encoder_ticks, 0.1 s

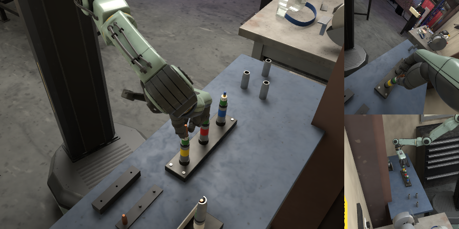R joints 8 42 47 31 -109 -120, 640 12 156, 0 -1 -100, -46 89 -1, 9, tips 19 46 149, 31 74 149, 8 72 150, -13 49 80. Torso joints 844. Base. Camera 1077 -351 767, -57 43 -70, 60 80 0
2136,2525,2578,2401,808,680,9,19,46,149,31,74,149,8,72,150,-13,49,80,844,0,0,2048

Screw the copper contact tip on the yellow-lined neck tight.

2138,2519,2590,2407,810,695,2,20,52,146,30,71,149,8,68,148,-13,49,77,844,0,0,2048
